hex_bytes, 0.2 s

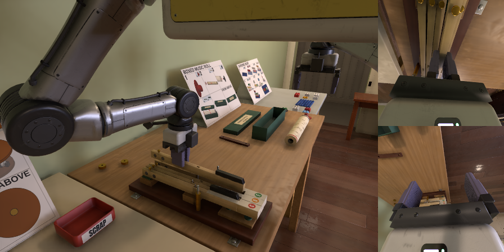R 397 184 777, 0 100 0, 84 0 -54, 94. L -29 354 623, -3 100 2, 55 0 84, 12. Camera 455, -1 37 93, 100 1 0

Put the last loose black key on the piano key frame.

8008008008008008000007FD80982A800800800EB6
